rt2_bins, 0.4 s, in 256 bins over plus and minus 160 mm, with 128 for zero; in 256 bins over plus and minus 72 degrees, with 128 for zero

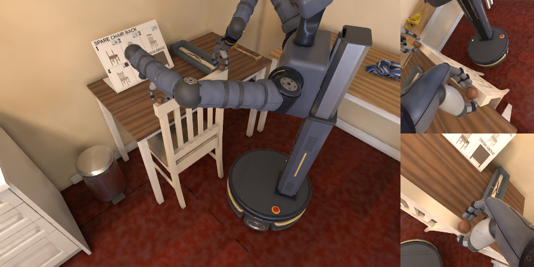R 394 -81 969, -19 7 -98, 91 -37 -20, 39, tips 15 20 124, 24 74 126, 7 74 126, -10 41 59, -22 40 55. L 557 260 970, 15 13 -98, 75 63 20, 38, tips 16 -20 125, 24 -73 126, 6 -73 125, -10 -40 60, -21 -40 55. Base. Camera 52 943 1641, 28 -61 -74, -92 -40 -2

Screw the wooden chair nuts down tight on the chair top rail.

0 127 129 128 128 128 213 153 128 128 128 128 127 128 128 128 128 128 128 131 129 128 129 129 127 128 128 128 210 154 128 128 128 128 128 128 129 128 128 128 128 130 128 128 129 128 128 128
